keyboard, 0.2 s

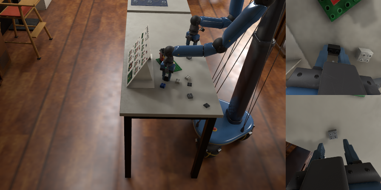R 407 1103 1761, 0 100 0, -66 0 75, 52. L 210 1187 1482, 0 100 0, 93 0 -36, 31. Base. Camera 1203, 2 67 74, 100 -4 0

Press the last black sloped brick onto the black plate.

L> r14 w1 x30
